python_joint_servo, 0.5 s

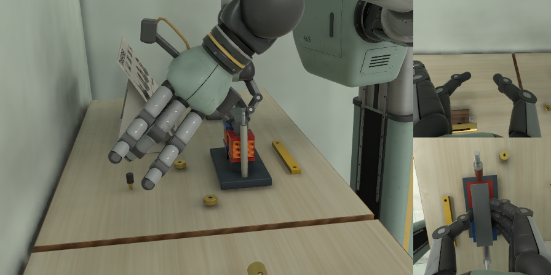R joints 116 17 -103 124 -56 5 -144, 404 74 144, 13 33 -93, 96 -28 3, 24, tips 0 -21 144, 23 20 146, 0 21 146, -23 21 146. L joints 114 54 -104 43 -62 28 159, 752 543 295, 67 -26 -69, -36 -93 1, 41, tips 0 30 144, 23 -101 130, 0 -29 146, -23 -102 130. Torso joints 707. Base. Camera 880 1139 517, -33 -88 -34, -93 36 -5
right.servo_j([2.027, 0.289, -1.789, 2.159, -0.970, 0.079, -2.507])
right.gripper.move(0.024)
right.move_thumb(0.000, -0.021, 0.144)
right.move_index(0.023, 0.020, 0.146)
right.move_middle(0.000, 0.021, 0.146)
right.move_ring(-0.023, 0.021, 0.146)
left.servo_j([1.985, 0.943, -1.811, 0.755, -1.076, 0.487, 2.769])
left.gripper.move(0.041)
left.move_thumb(0.000, 0.030, 0.144)
left.move_index(0.023, -0.101, 0.130)
left.move_middle(0.000, -0.029, 0.146)
left.move_ring(-0.023, -0.102, 0.130)
torso.move(0.707)
base.move(0.000, 0.000, 0.000)

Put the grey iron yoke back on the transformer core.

right.servo_j([2.025, 0.288, -1.791, 2.160, -0.971, 0.077, -2.500])
right.gripper.move(0.032)
right.move_thumb(0.000, -0.025, 0.144)
right.move_index(0.023, 0.025, 0.146)
right.move_middle(0.000, 0.025, 0.146)
right.move_ring(-0.023, 0.026, 0.147)
left.servo_j([1.985, 0.941, -1.812, 0.752, -1.076, 0.488, 2.769])
left.gripper.move(0.042)
left.move_index(0.023, -0.103, 0.129)
